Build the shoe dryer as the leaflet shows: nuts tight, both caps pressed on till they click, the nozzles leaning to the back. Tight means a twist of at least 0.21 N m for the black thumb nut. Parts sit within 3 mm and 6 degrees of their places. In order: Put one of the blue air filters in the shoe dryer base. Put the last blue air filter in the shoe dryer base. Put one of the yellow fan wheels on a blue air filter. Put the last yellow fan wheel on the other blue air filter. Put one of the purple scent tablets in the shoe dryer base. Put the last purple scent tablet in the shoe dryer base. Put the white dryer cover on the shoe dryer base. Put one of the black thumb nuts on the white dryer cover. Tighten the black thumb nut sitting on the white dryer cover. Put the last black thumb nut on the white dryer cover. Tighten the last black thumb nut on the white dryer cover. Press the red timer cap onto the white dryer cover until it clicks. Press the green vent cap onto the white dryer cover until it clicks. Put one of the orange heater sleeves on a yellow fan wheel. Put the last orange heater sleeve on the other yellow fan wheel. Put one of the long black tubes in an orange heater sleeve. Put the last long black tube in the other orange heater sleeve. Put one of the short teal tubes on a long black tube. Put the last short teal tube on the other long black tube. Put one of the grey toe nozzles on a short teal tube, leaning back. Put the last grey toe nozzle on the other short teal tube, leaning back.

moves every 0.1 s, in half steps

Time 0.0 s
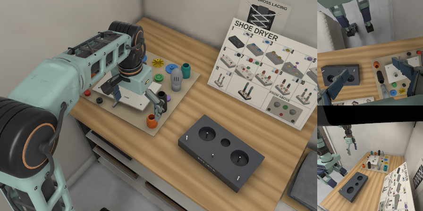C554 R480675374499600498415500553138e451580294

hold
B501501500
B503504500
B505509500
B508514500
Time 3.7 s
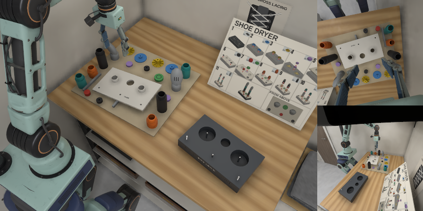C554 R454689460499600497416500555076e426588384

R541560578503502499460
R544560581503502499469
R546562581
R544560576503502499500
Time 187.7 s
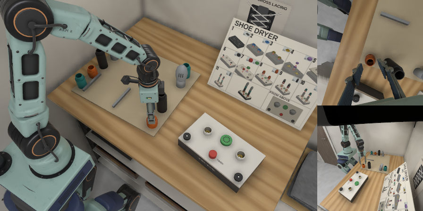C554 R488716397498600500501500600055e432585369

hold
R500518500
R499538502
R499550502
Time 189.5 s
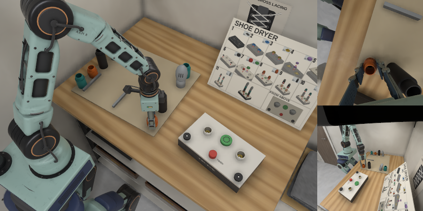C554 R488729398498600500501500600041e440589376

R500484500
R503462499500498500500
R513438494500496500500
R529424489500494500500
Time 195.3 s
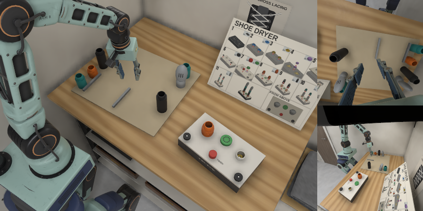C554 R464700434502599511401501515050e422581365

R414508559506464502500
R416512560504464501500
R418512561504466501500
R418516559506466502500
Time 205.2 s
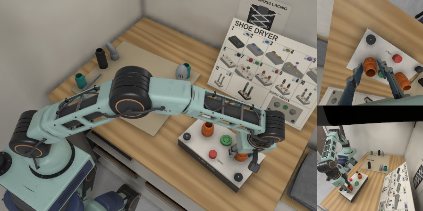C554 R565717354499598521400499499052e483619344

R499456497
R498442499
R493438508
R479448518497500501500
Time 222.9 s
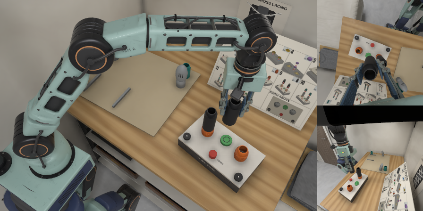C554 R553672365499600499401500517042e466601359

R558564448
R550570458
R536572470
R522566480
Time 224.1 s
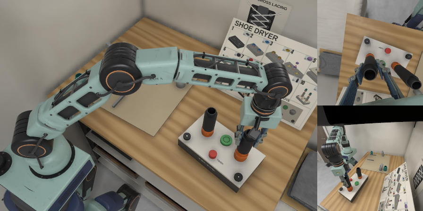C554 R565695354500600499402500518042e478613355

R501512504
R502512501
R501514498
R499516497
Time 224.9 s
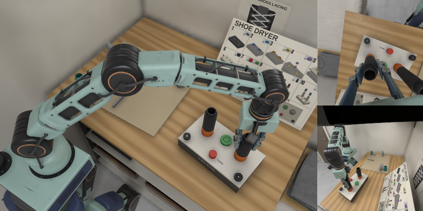C554 R565700354500600498402501518042e479614356

hold
R498504499500500500514
R498504499500500500511
R500504500
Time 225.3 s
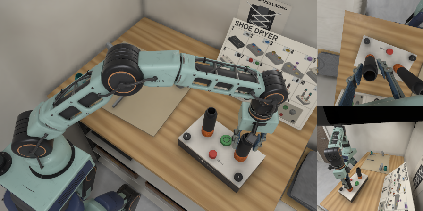C554 R565701354500600498402500518053e479614356

hold
R500490500
R502474501
R500452500
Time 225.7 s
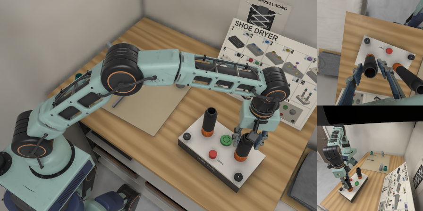C554 R566697354500600498402500518053e479613355

R497432501
R492426504
R487436506500498500500
R471448516500496500505
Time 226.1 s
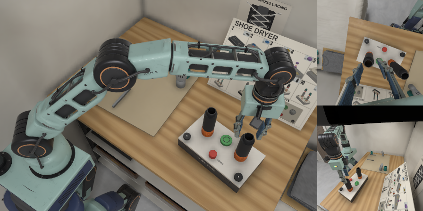C554 R564684355501600498402501518053e476610355

R445458530499494502500
R424468544499490502500
R412478548500486500497
R409486549500484500500
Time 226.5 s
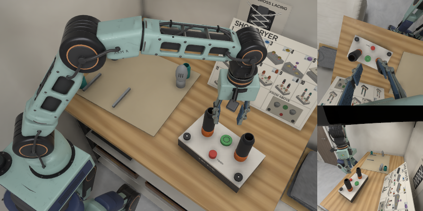C554 R549677364501600498401501510057e461596358

R408488551499482502500
R409492555499482502500
R411494556499482502500
R410498558501482503500
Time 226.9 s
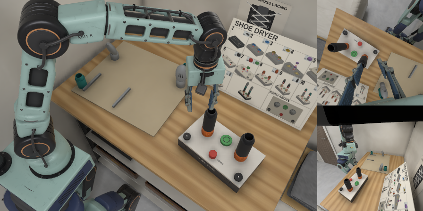C554 R529675376502600498400502497055e444587359

R411500556501482503500
R408500557499482502500
R408500557499482502500
R410502560499482502500
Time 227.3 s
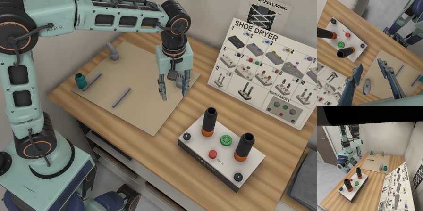C554 R506675390502600498402502481055e429582357

R414504559501482503500
R415504562501482503500
R417502562499482502500
R415504564499482502500
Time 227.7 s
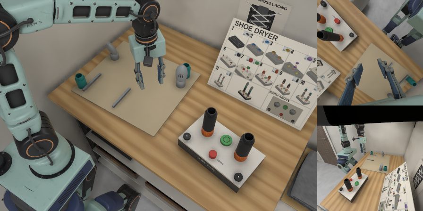C554 R487676404502600498405501468055e420580356

R414508559501482503500
R411510560501482503500
R415510564501482503500
R417512564499482502500
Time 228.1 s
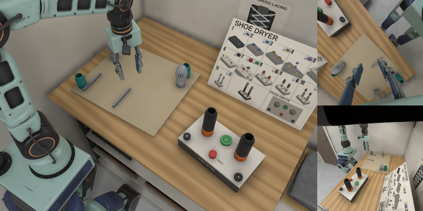C554 R471677416502600498410501456055e415579355

R415516564500482500500
R410518560502482501500
R410518553501482503500
R411524550501482503500
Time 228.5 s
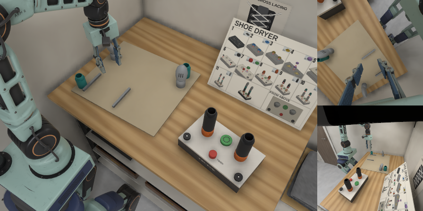C554 R449682431502600498418500443055e414579357

R413530548502482501500
R413532548502482501500
R412534548501482503500
R412540546501482503500
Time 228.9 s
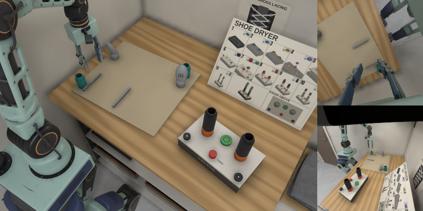C554 R430689442502600498427500432055e415580363

R416548541500482500500
R419556538500482500500
R426562536502484501500
R441564530501488503500
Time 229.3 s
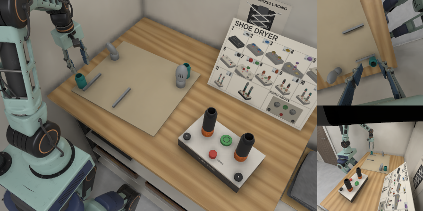C554 R413702450502600498436500423055e418584376

R457558519501492503500
R478546509502494501500
R490534503
R497520501
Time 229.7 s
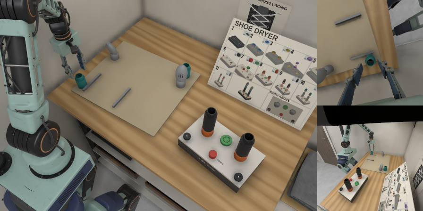C554 R408712452502600498439500421055e419587384

R500508500
hold
hold
hold
R500512500
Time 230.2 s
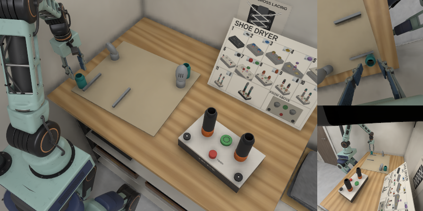C554 R408712452502600499439500421055e419587385

R500526500
R498540499
R499548497
R501546498
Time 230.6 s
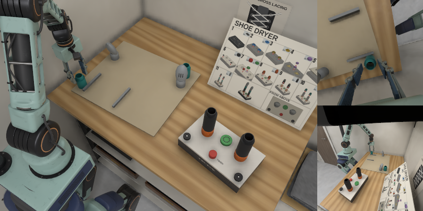C554 R408720452502600499439500421055e420590390

R500536500
R500524500502500501500
R500516500
R500508500
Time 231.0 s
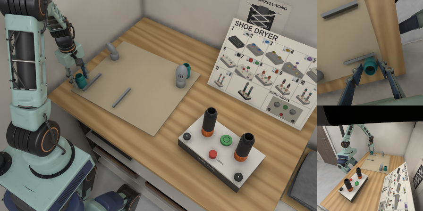C554 R408726452501600499438500421055e421592394

hold
hold
R501500498500500500475
hold
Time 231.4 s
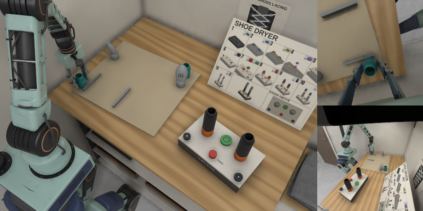C554 R408727452501600499438500421048e421592394

hold
hold
hold
hold
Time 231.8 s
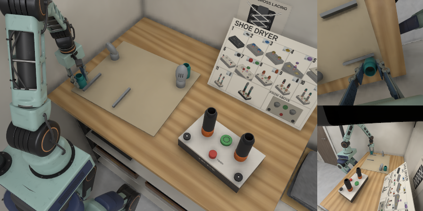C554 R408727452501600499438500421041e421592394

R499482502
R502462501500502500500
R508438494500504500500
R518420489500504500500
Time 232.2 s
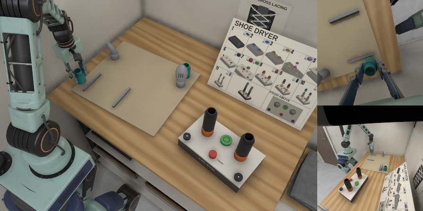C554 R409717451502600500437501422041e420589388

R529412483498508499500
R542412476498512499500
R555418470499514502500
R564422467499514502500
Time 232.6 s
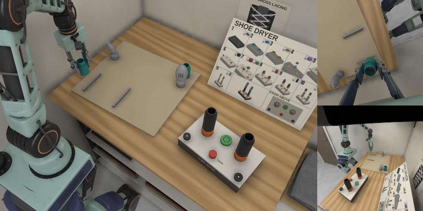C554 R419698445501600500430501428041e417582372

R572430463498514499500
R578434459498514499500
R578442457498514499500
R579450455498516499500
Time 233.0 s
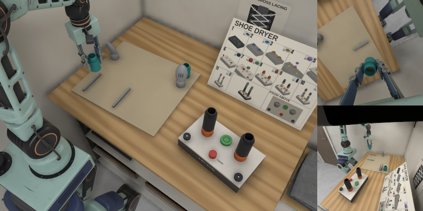C554 R436683436501600500423500436041e413579359

R585458455498516499500
R590464455498514499500
R592470455498514499500
R592476455499514497500
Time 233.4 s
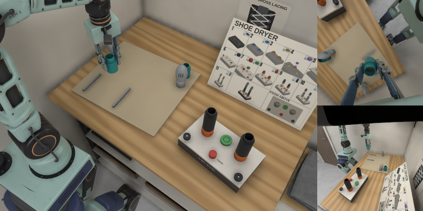C554 R456676426500600499416500446041e412579355

R594482454499516497500
R593488452498516499500
R595492450498514499500
R599496447499514497500
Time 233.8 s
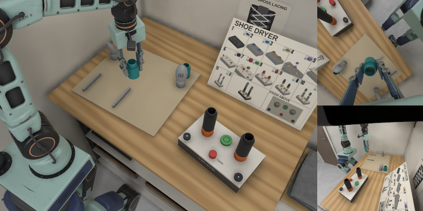C554 R477673415500600498410499456041e416579356

R599500447501516498500
R595500450501516498500
R593500450499514497500
R592500449499514497500
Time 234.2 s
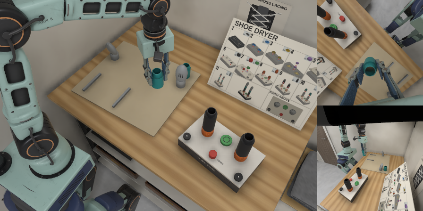C554 R497673403500600498406500466041e424581358

R593502450501514498500
R595504450500514500500
R593506452498516499500
R592508453499516497500
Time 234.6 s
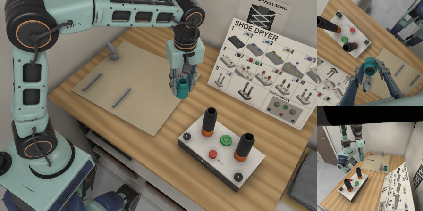C554 R516674393499600498403499476041e437585362

R590508453501514498500
R586508453501514498500
R573510460499514497500
R557510471499510497500
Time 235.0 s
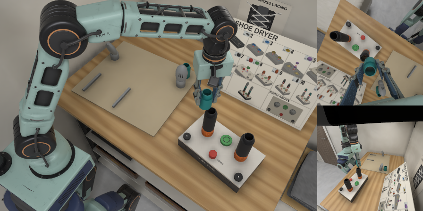C554 R536676382500600498401499487041e451591363

R538512481501508498500
R521512488
R508506494
hold
